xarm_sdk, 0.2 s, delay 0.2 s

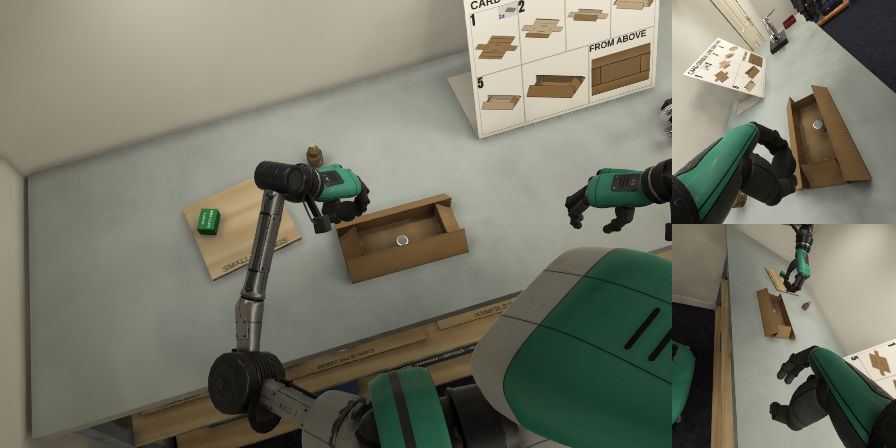R 375 -204 135, -1 0 -100, 55 83 0, 34, tips 15 23 124, 23 71 126, 6 72 126, -9 40 66, -21 39 59. L 518 216 98, 0 1 -100, -37 93 1, 26, tips 15 -27 123, 24 -69 125, 6 -68 125, -10 -42 56, -22 -42 51. Base. Camera -63 243 1082, 50 0 -87, -17 -98 -10
right.set_servo_cartesian([375.4, -203.8, 134.9, -179.9, -0.3, 146.5])
right.set_gripper_position(301)
right.move_thumb(14.5, 22.5, 124.4)
right.move_index(23.4, 71.1, 125.6)
right.move_middle(6.4, 71.9, 125.7)
right.move_ring(-9.5, 39.9, 65.7)
right.move_little(-21.4, 39.4, 59.3)
left.set_servo_cartesian([517.8, 216.2, 98.0, 179.3, 0.4, -158.5])
left.set_gripper_position(233)
left.move_thumb(15.3, -27.0, 123.4)
left.move_index(24.1, -68.6, 125.5)
left.move_middle(6.0, -68.2, 124.5)
left.move_ring(-9.7, -42.3, 56.1)
left.move_little(-21.8, -41.6, 50.8)
base.move(0.0, 0.0, 0.0)

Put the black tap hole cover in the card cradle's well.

right.set_servo_cartesian([375.4, -203.9, 134.9, -179.9, -0.3, 146.5])
right.set_gripper_position(296)
right.move_thumb(14.7, 22.6, 124.4)
right.move_index(23.4, 71.2, 125.6)
right.move_middle(6.3, 71.9, 125.7)
right.move_ring(-9.5, 39.9, 65.5)
right.move_little(-21.2, 39.4, 59.2)
left.set_servo_cartesian([496.8, 146.7, 86.2, 179.7, 0.3, -166.6])
left.set_gripper_position(103)
left.move_thumb(17.3, -41.0, 119.4)
left.move_index(23.1, -61.1, 123.9)
left.move_middle(5.9, -61.2, 122.3)
left.move_ring(-10.7, -43.3, 56.1)
left.move_little(-21.4, -41.7, 50.7)
